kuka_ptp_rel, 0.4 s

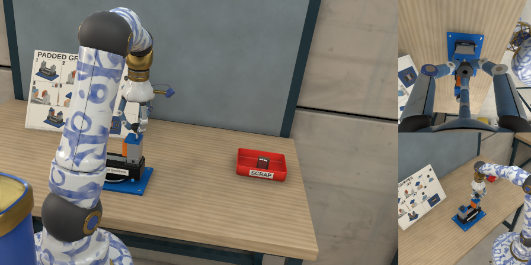R joints 17 15 26 98 -7 68 -150, 490 38 196, 1 0 -100, -95 32 -1, 25, tips 0 -18 146, 18 11 146, -20 11 146. Torso joints 501. Camera -469 -332 706, 88 17 -45, 24 -97 10

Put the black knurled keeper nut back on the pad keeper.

PTP_REL {A1 -0.01, A2 0.57, A3 -0.14, A4 0.12, A5 -0.26, A6 -0.65, A7 -0.01}
GRIP(10.6)
SET_index({index_x 0.7, index_y 1.6, index_z 1.0})
SET_middle({middle_x 1.4, middle_y -0.1, middle_z 0.0})
